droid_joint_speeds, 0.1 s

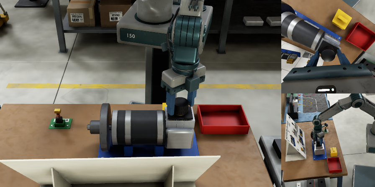R joints -40 47 -28 87 25 53 134, 598 217 168, 0 0 -100, -77 64 0, 60. Torso joints 570. Camera 1317 315 741, -77 -23 -60, -29 96 0

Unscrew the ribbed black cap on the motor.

[0.00, 0.00, 0.00, 0.00, 0.00, 0.00, 0.00, 0.82, 0.000]
